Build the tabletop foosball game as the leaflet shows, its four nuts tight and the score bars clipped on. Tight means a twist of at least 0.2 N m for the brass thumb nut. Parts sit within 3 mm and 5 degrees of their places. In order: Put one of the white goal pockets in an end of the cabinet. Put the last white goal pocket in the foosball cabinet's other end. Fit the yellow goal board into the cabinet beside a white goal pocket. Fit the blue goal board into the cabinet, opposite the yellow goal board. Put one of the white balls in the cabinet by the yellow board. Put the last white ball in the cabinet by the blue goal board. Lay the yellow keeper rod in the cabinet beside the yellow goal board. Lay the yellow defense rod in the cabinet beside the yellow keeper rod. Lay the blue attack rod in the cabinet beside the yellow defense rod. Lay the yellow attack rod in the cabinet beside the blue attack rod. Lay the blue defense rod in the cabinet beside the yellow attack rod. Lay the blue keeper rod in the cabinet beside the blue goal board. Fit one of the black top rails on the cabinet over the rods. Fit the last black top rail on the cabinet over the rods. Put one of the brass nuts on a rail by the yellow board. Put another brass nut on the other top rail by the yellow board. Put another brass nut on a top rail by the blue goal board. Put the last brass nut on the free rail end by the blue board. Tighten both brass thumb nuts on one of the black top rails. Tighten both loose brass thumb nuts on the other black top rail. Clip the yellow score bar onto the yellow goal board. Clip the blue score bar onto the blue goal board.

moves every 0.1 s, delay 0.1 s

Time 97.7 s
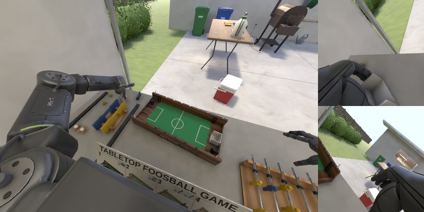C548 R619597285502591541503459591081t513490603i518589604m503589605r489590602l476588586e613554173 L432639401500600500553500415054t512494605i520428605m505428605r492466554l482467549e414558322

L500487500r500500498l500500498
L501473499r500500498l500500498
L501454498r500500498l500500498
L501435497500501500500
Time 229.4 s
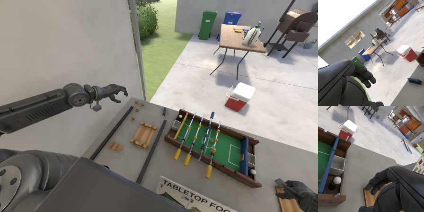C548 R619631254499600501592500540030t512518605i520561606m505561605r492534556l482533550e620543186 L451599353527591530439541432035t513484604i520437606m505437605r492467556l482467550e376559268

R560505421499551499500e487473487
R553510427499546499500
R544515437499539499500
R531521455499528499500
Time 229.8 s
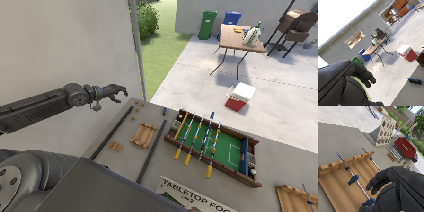C548 R638633229500600501599500485030t512518605i520561606m505561605r492534556l482533550e615533181 L451599353527591530439541432035t513484604i520437606m505437605r492467556l482467550e376559269

R520524472499517500500
R510519487499509500500
R504511494
hold
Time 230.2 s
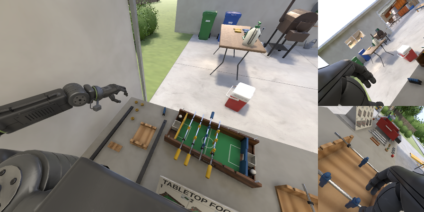C548 R646639218500600500592500461030t512518605i520561606m505561605r492534556l482533550e616536182 L451598353527591530439541432035t513484604i520437606m505437605r492467556l482467550e376559269

hold
hold
hold
R503510498500499500500
R505520497500498500500
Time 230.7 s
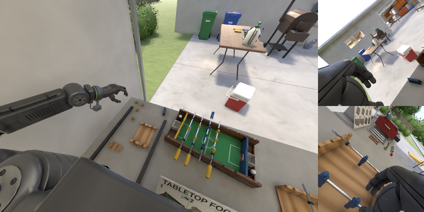C548 R647640217500600500591500460030t512518605i520561606m505561605r492534556l482533550e617537182 L451599353527591530439541432035t513484604i520437606m505437605r492467556l482467550e376559269

R506530496
R505534496
R503531498
R501526500
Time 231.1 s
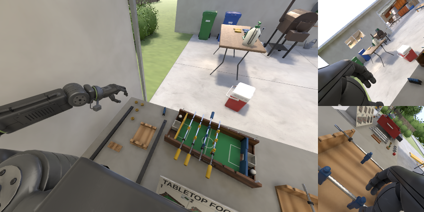C548 R648648216500600500592500461030t512518605i520561606m505561605r492534556l482533550e619542184 L451598353527591530439541432035t513484604i520437606m505437605r492467556l482467550e376559269

R500516502
R499508501
hold
hold
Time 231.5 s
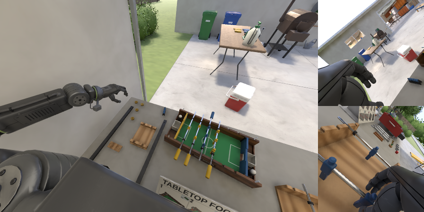C548 R649655217500600500592500461030t512518605i520561606m505561605r492534556l482533550e620548186 L451598353527591530439541432035t513484604i520437606m505437605r492467556l482467550e376559268

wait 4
R499499500
hold
hold
hold
Rt500503500i500496500m500497500
Rt500506500i500494500m500495500
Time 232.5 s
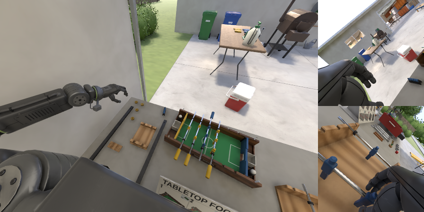C548 R649655217500600500592500461030t512518605i520561606m505560605r492534556l482533550e620548186 L451598353527591530439541432035t513484604i520437606m505437605r492467556l482467550e376559269

Ri500494500m500495500
Rt500505500i500494500m500495500
Rt500505500i500494500m500495500
Rt500505500i500494500m500495500
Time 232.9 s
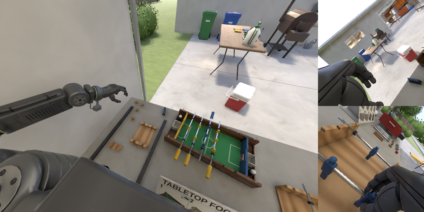C548 R649655217500600500592500461017t513524605i520553606m505554605r492534556l482533550e620548186 L451599353527591530439541432035t513484604i520437606m505437605r492467556l482467550e376559269

Rt500505500i500493500m500495500
Rt500501500i500498500m500495500
Rt500503499i500497499m500499499
R500498500t501511497i499494498m500497498r500500499
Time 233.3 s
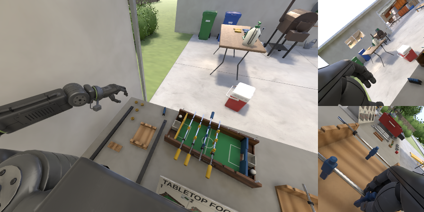C548 R649655217500600500592500461011t512526605i520550606m505550606r492534556l482533550e620548186 L451599353527591530439541432035t513484604i520437606m505437605r492467556l482467550e376559269

R500493500t502518494i498491497m500494497r500500497l500500498
R499480500t502522492i497488496m500491496l501500498
R498466500i497488495
R499450499i498487495m499491496r500500498l501501498
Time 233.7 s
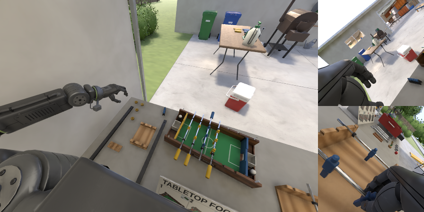C548 R648652217500600500592500461009t512528605i520549606m506550605r492534553l482533548e620546186 L451598353527591530439541432035t513484604i520437606m505437605r492467556l482467550e376559268

R501438500500498500500t503521492i498488495r500500498
R502434509500493500500r500500498l500500498
R502438521500486500500
R503456536500478500500r500500498l500500498
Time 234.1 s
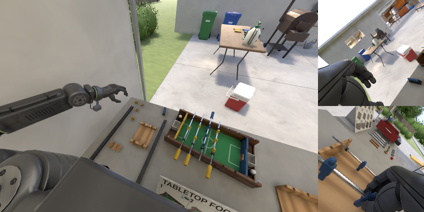C548 R649633218500600500594500465009t512528605i520548606m505550605r492534551l482533546e615533181 L451598353527591530439541432035t513484604i520437606m505437605r492467556l482467550e376559269

R504475546500471500500
R505490553500467500500
R505496557500466500500t504521492r500501498l500501498
R506498560500466500500
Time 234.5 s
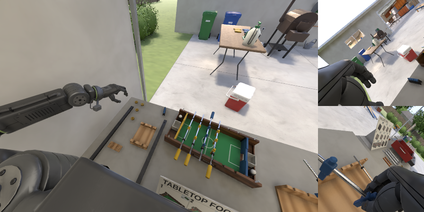C548 R650624233500600499600500495009t512528605i520548606m505550605r492534549l482534544e613528180 L451598353527591530439541432035t513484604i520437606m505437605r492467556l482467550e376559269

R505499561501466500500
R505500561501465500500
R504502560501465500500
R503501557501465500500r500501499l500501500
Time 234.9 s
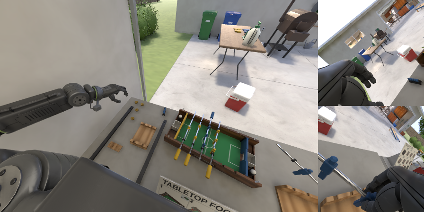C548 R652624253500600499594500533009t512528605i520549606m505550605r492535548l482535543e617534184 L451598353527591530439541432035t513484604i520437606m505437605r492467556l482467550e376559268

R501501553501466500500
R499500549501466500500
R496499547502466500500
R491499544502465500500
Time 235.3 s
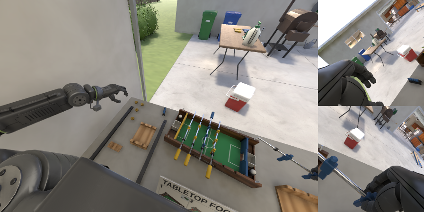C548 R653624270500600499575501566009t512528605i520549606m505550605r492535547l482535543e621544189 L451599353527591530439541432035t513484604i520437606m505437605r492467556l482467550e376559268

R487498543502465500500
R483498542501465499500
R480497541501466500500
R476497538501466500500
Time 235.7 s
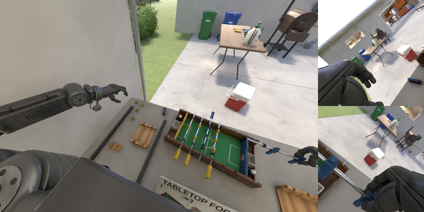C548 R649624284500600500544500590009t512528605i520549606m505550605r492535547l482535543e623554193 L451598353527591530439541432035t513484604i520437606m505437605r492467556l482467550e376559268

R473496536501466500500
R469497533501465500500
R466497532501465500500
R462498529501465500500
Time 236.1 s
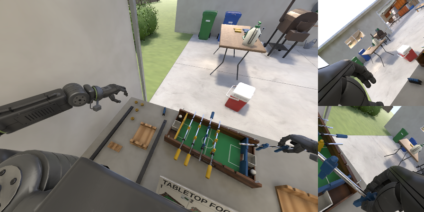C548 R640623296500600500507500600009t512528605i520549606m505550605r492535547l482535543e624566200 L451598353527591530439541432035t513484604i520437606m505437605r492467556l482467550e376559268

R460499527501465500500
R459499525501466500500e497521532
R458499523500466500500
R458498522500466500500
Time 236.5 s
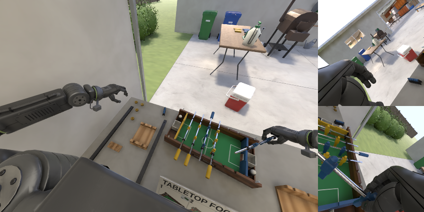C548 R628623305500600500469500595009t512528605i520549606m505550605r492535547l482535543e623575210 L451599353527591530439541432035t513484604i520437606m505437605r492467556l482467550e376559268

R457498521500465500500
R457500521500466500500
R457505521501466500500e490513542
R459518521500468500500e490507542
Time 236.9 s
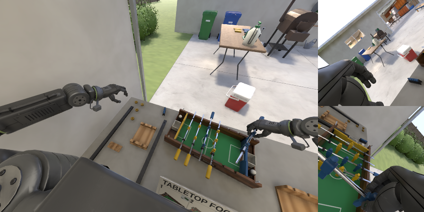C548 R614623312500600500435500576009t512528605i520549606m505550605r492535547l482535543e621581222 L451599353527591530439541432035t513484604i520437606m505437605r492467556l482467550e376559268

R463534518500471500500e488508540
R473547512500479500500e487513531
R483554506501487500500e486518520
R492551501
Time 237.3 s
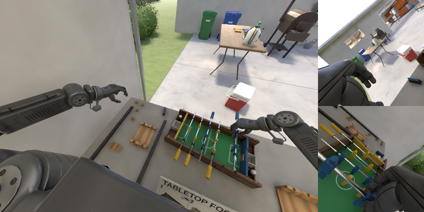C548 R603634318500600499415500553009t512528605i520549606m505550605r492535547l482535543e618584234 L451599352527591530439541432035t513484604i520437606m505437605r492467556l482467550e376559268

R497542499
R499526499500500500500
R500513499
hold
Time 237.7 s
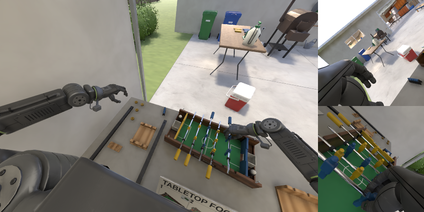C548 R601648319499600500413500550009t512528605i520549606m505550605r492535547l482535543e614590237 L451599352527591530439541432035t513484604i520437606m505437605r492467556l482467550e376559268

hold
hold
Rt504521492i498489496m499490495r499501500
hold
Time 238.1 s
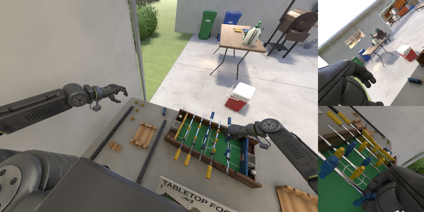C548 R602648319500600500414500550009t512528605i520549606m505550605r492536547l482535543e614590238 L451599352527591530439541432035t513484604i520437606m505437605r492467556l482467550e376559268

R501499499
hold
hold
hold
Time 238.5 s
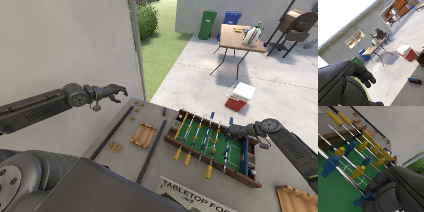C548 R602648319500600500414500550009t513528605i519549606m504549605r491536547l481535543e614590238 L451599352527591530439541432035t513484604i520437606m505437605r492467556l482467550e376559268

R501499499502499499500
R501499499504498497500
R501500499505498496500
R501500499506498497500
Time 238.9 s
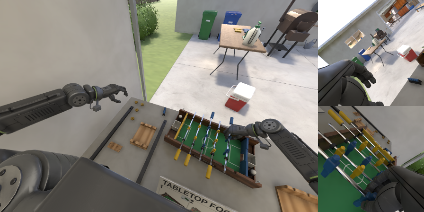C548 R602648319501600502413500549009t513528605i519549606m504549605r491536547l481535543e614590237 L451599352527591530439541432035t513484604i520437606m505437605r492467556l482467550e376559268

R500500499504498498500
hold
hold
hold
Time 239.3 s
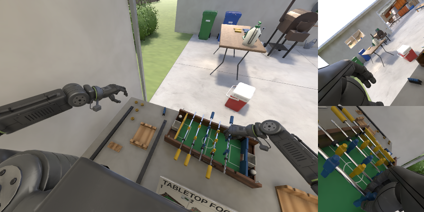C548 R602648319504600506412500547009t513528605i519549606m504549605r491536547l481535543e614590236 L451599352527591530439541432035t513484604i520437606m505437605r492467556l482467550e376559268

R501501499499499500500
R502502499498499501500
R501504500t502521492m500492496
R501505500
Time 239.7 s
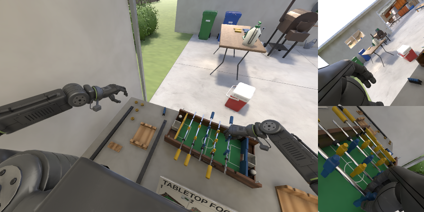C548 R603649319503600505412500547009t513528605i519549606m504549605r491536547l481535543e614590236 L451599352527591530439541432035t513484604i520437606m505437605r492467556l482467550e376559268

R500506500
R500506499
R500507499
R499508499499500500500
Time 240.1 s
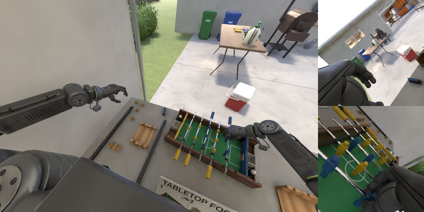C548 R603651319503600505411500547009t512528605i519549606m505549605r491536547l481535543e613591238 L451599352527591530439541432035t513484604i520437606m505437605r492467556l482467550e376559268

R499508499498500501500
R499508499
hold
hold
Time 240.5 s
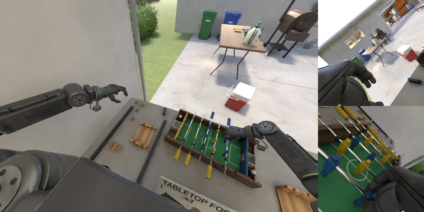C548 R602653319502600503412500547009t512528605i519549606m505549605r491536547l481535543e612592239 L451599352527591530439541432035t513484604i520437606m505437605r492467556l482467550e376559268

R500503499
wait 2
R501497499
R501491499
R501485499
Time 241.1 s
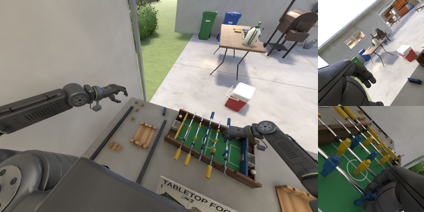C548 R603654320502600503412500547009t512528605i519549606m505549605r491536547l481535543e612592240 L451599353527591530439541432035t513484604i520437606m505437605r492467556l482467550e377559268

R500482499
hold
hold
R500497499
